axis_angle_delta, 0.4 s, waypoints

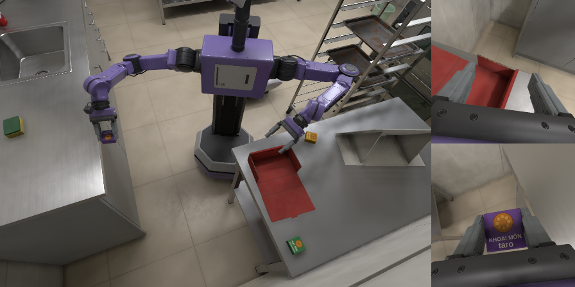R 495 -525 983, 65 15 -75, 23 -97 0, 56. L 445 196 977, 49 -66 -57, -81 -59 0, 84. Base. Camera 978 -48 1802, -52 -1 -85, -8 100 3

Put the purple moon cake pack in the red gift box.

right position: -0.9 17.9 -0.3; rotation: 0.02 0.00 1.00 26.7; gripper: 5.2
left position: 0.0 0.0 0.0
base: 0.0 0.0 0.0
